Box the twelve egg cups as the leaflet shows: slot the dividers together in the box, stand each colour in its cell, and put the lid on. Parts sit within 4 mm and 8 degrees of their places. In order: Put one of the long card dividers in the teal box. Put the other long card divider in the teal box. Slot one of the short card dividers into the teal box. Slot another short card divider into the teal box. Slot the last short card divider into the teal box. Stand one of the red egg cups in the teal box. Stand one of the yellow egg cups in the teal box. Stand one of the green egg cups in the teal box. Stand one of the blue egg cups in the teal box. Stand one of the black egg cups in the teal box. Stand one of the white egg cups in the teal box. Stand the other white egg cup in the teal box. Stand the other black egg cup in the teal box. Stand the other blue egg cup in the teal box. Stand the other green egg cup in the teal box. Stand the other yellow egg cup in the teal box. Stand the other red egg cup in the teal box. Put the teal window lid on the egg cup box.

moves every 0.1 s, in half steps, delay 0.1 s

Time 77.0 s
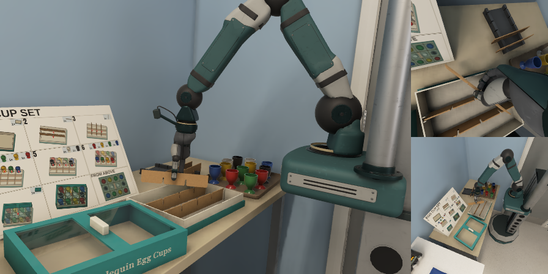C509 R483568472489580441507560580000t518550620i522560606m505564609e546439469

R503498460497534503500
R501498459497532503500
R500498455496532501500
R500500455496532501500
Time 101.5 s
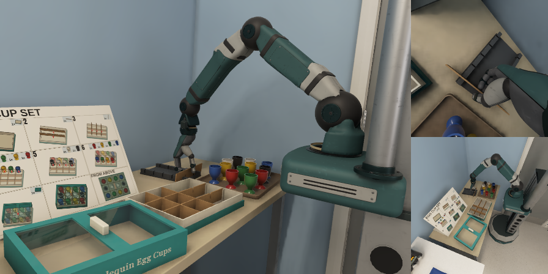C509 R493579537553580472430560537002t516547622i522562605m505565609e537459503

Rt503512493
Rt503512493
Rt503512493
Rt503512493i500499500
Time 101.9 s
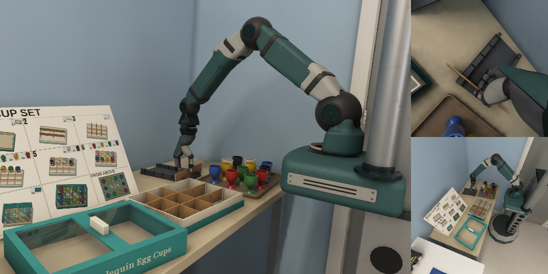C509 R493579537553580472430560537000t518553619i522563605m505567608e537459503

hold
Rm500498500
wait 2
R500494500
R502484500
R502468500
R502456498
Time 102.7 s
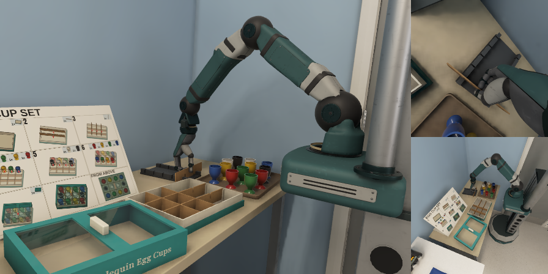C509 R493578537553580472430560537000t518553619i522564605m506567608e538458503

R502454498500502500500
R503456493500504500500
R504464483500510500500
R505472466500518498500
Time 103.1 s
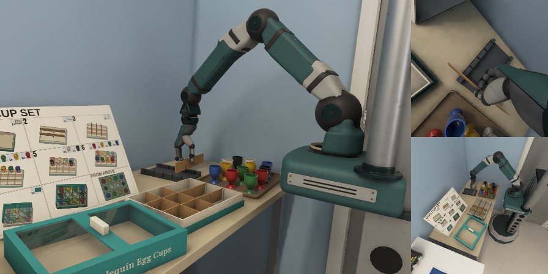C509 R494567535552580471430560539000t518553618i522564605m506566609e543452499

R505476450500526498500
R509478439500532498500
R510480434500534498500
R508480435500534498500
